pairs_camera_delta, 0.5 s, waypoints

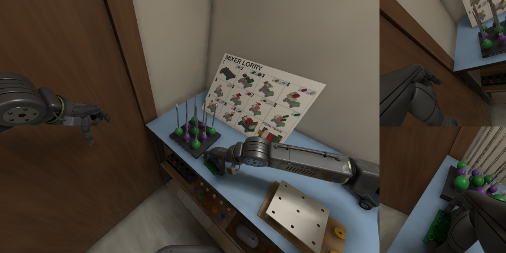R 85 157 565, -21 78 59, -60 -57 55, 37, tips 14 5 96, 13 72 96, 5 37 55, -8 33 50, -18 33 46. L -269 11 437, 0 70 71, -18 70 -69, 52, tips 12 5 104, 12 -84 105, 5 -36 62, -8 -34 56, -18 -33 50. Base. Head 0 46. Camera 522, 0 -70 -72

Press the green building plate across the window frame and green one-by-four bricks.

R: position x=+6 y=-78 z=-69 rotation rx=-0.1 ry=+8.2 rz=+8.5 grip=-16 thumb thumb_x=-1 thumb_y=+6 thumb_z=+0 index index_x=+0 index_y=-5 index_z=+0 middle middle_x=+0 middle_y=+1 middle_z=-2 ring ring_x=+0 ring_y=+2 ring_z=-3 little little_x=+0 little_y=+1 little_z=-1 | L: position x=+0 y=+0 z=+0 rotation rx=+0.0 ry=+0.0 rz=+0.0 grip=+1 thumb thumb_x=+0 thumb_y=+0 thumb_z=+0 index index_x=+0 index_y=-1 index_z=+0 middle middle_x=+0 middle_y=+0 middle_z=+0 ring ring_x=+0 ring_y=+0 ring_z=+0 little little_x=+0 little_y=+0 little_z=+0 | base forward=+0 left=+0 turn_left=+0.0
